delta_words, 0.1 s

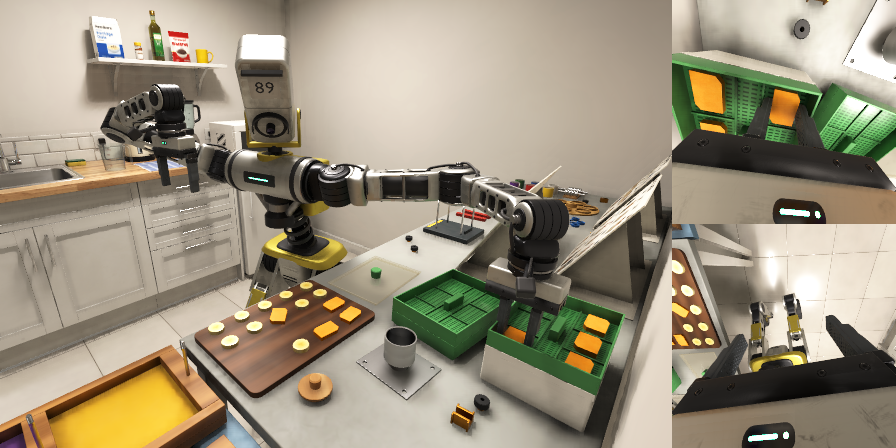R -400 224 896, 0 100 0, -83 0 55, 110. L 309 389 511, 0 100 0, -72 0 70, 33. Base. Camera 486, 0 35 94, 100 0 0

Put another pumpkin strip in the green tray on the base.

L right 0 open 14 B500500500
